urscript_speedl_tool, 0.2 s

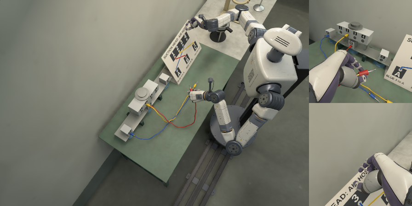R 157 1223 1215, -77 64 3, 5 1 100, 16, tips 15 25 124, 15 69 125, 6 44 74, -10 40 66, -21 39 60. L 162 1319 726, -14 74 66, 98 -1 22, 3, tips 18 -34 124, 16 -60 126, 7 -45 63, -10 -43 56, -22 -42 51. Base. Camera 1549, -6 90 44, 100 7 0

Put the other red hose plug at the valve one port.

speedl(in_tool([0.000, 0.000, 0.000, 0.00, 0.00, 0.00]), a=5) # right
rq_move(212) # right
set_thumb([0.000, 0.000, 0.000]) # right
set_index([0.000, 0.000, 0.000]) # right
set_middle([0.000, 0.000, 0.000]) # right
set_ring([0.000, 0.000, 0.000]) # right
set_little([0.000, 0.000, 0.000]) # right
speedl(in_tool([-0.070, -0.193, -0.109, 0.45, -0.02, -0.50]), a=5) # left
rq_move(255) # left
set_thumb([-0.002, -0.010, -0.001]) # left
set_index([0.005, 0.005, -0.005]) # left
set_middle([0.000, 0.000, 0.000]) # left
set_ring([0.000, 0.000, 0.000]) # left
set_little([0.000, 0.000, 0.000]) # left
set_base([0.000, 0.000, 0.00])
